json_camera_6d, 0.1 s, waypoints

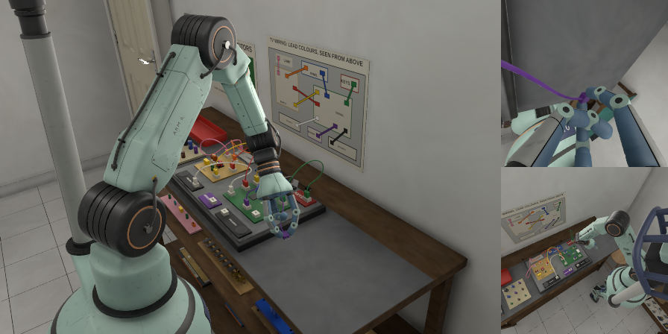R 86 164 1078, 23 96 -15, 25 -21 -95, 21, tips 0 28 102, 13 4 148, -14 3 147. Base. Camera 758, -8 -87 -49
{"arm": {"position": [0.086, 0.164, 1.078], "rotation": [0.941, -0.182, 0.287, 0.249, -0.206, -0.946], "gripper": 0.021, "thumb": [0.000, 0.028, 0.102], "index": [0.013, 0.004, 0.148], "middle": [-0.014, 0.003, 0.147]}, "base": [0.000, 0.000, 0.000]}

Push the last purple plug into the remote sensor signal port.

{"arm": {"position": [0.084, 0.134, 1.078], "rotation": [0.816, -0.232, 0.529, 0.468, -0.272, -0.841], "gripper": 0.006, "thumb": [0.000, 0.028, 0.102], "index": [0.002, 0.002, 0.144], "middle": [-0.004, 0.002, 0.143]}, "base": [0.000, 0.000, 0.000]}
